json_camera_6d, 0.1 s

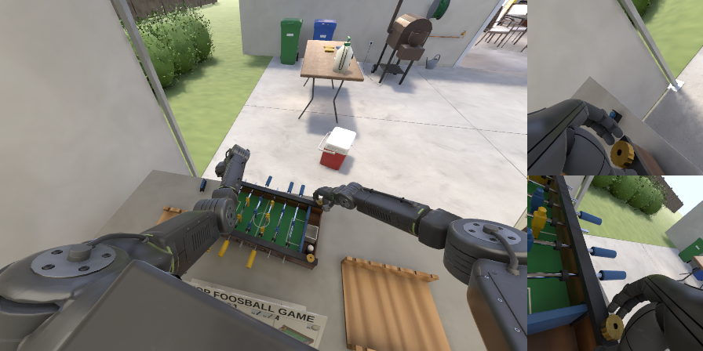R 241 121 756, 1 68 73, -33 -69 64, 38, tips 12 14 104, 20 65 105, 5 65 105, -8 34 54, -18 33 48. L -181 2 856, 0 67 74, 92 29 -26, 38, tips 13 -14 105, 20 -65 106, 5 -64 105, -8 -34 54, -18 -33 48. Base. Camera 747, 0 -66 -75
{"right": {"position": [0.241, 0.121, 0.756], "rotation": [-0.944, 0.249, -0.217, -0.330, -0.691, 0.643], "gripper": 0.038, "thumb": [0.012, 0.014, 0.104], "index": [0.020, 0.065, 0.105], "middle": [0.005, 0.065, 0.105], "ring": [-0.008, 0.034, 0.054], "little": [-0.018, 0.033, 0.048]}, "left": {"position": [-0.181, 0.002, 0.856], "rotation": [0.389, -0.686, 0.615, 0.921, 0.288, -0.261], "gripper": 0.038, "thumb": [0.013, -0.014, 0.105], "index": [0.020, -0.065, 0.106], "middle": [0.005, -0.064, 0.105], "ring": [-0.008, -0.034, 0.054], "little": [-0.018, -0.033, 0.048]}, "base": [0.000, 0.000, 0.000]}

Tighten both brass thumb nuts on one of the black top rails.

{"right": {"position": [0.243, 0.116, 0.759], "rotation": [-0.764, 0.485, -0.427, -0.646, -0.566, 0.512], "gripper": 0.038, "thumb": [0.012, 0.014, 0.104], "index": [0.019, 0.064, 0.105], "middle": [0.005, 0.065, 0.105], "ring": [-0.008, 0.034, 0.055], "little": [-0.018, 0.033, 0.049]}, "left": {"position": [-0.181, 0.004, 0.857], "rotation": [0.331, -0.705, 0.627, 0.944, 0.245, -0.222], "gripper": 0.038, "thumb": [0.013, -0.014, 0.105], "index": [0.020, -0.065, 0.106], "middle": [0.005, -0.064, 0.105], "ring": [-0.008, -0.034, 0.055], "little": [-0.017, -0.033, 0.050]}, "base": [0.000, 0.000, 0.000]}
